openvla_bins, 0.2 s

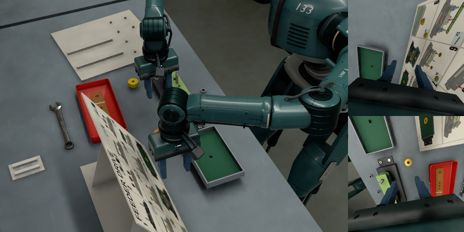R -43 -71 1495, 4 72 69, -93 28 -24, 46. L 3 127 1271, 2 72 70, -93 27 -26, 50. Base. Camera 1128, -2 -72 -69

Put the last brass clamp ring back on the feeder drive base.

127 151 129 128 128 128 106 128 128 128 128 128 128 115 128 128 128
